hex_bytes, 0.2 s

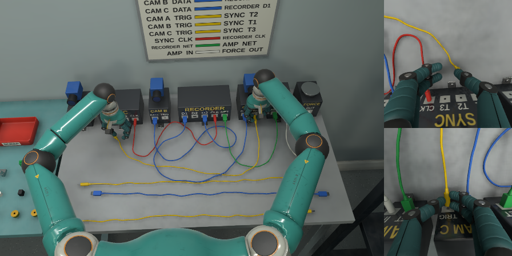R 217 1084 820, -1 100 8, -100 0 -3, 6, tips 0 -13 145, 12 10 146, -12 10 146. L -314 1078 747, 0 100 0, -99 0 11, 22, tips 0 20 145, 12 -19 146, -12 -19 146. Base. Camera 1913, -2 81 58, 100 3 0

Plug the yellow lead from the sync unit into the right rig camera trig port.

800800800800800800FFF80080080080080080080080080079D7FA7B0800800800D00800800800800800800800800800800800800
